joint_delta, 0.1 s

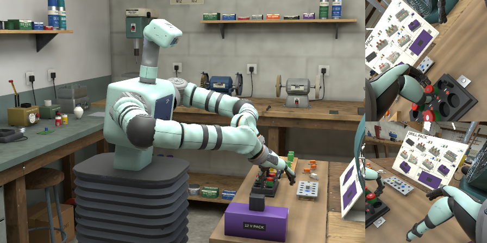R joints 64 78 -60 100 -95 43 -158, 559 -234 98, -9 50 -86, 99 17 0, 81, tips 13 -10 103, 18 89 104, 3 90 105. L joints 86 18 -72 88 75 -108 119, 524 -72 52, 1 4 -100, -100 1 -1, 20, tips 13 -22 104, 18 -54 105, 3 -56 105. Torso joints 230. Base. Camera 727 -1658 542, -31 93 -18, 95 31 0

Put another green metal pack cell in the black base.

L501500501499501500499501t500500500i500500500m500500500 B500500500
